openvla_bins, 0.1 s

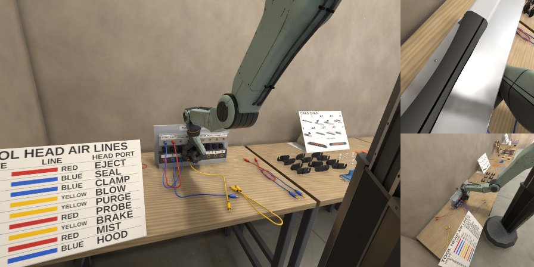R -67 146 949, -55 80 24, 81 45 37, 0, tips 22 43 128, 25 68 130, 8 54 76, -13 51 68. Base. Camera 491, 6 -94 -32

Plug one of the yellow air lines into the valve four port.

129 129 126 128 128 128 0 126 120 131 126 136 132 128 128 128 128 128 128 128 128 128
